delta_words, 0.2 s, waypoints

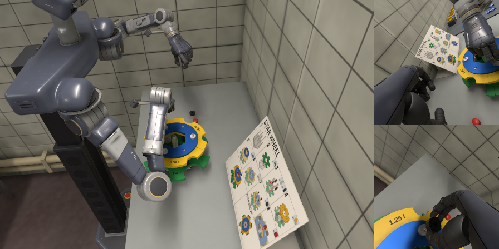R -158 779 852, 0 100 0, -9 0 100, 21, tips 16 29 124, 24 65 125, 7 64 125, -10 43 56, -22 42 50. L -71 660 1054, 11 98 -18, -50 21 84, 22, tips 16 -21 106, 17 -73 108, 6 -44 74, -10 -40 66, -22 -39 60. Base. Camera 974, -5 69 72, 100 7 0

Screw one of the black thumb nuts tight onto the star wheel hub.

R right 1 down 9 near 1 tipaway 1 close 14t502520494i498489497m500491496r500500500l500500500 L right 0 tipaway 0 open 1t500500500i500500500m500500500r500500499l500500500 B500500500
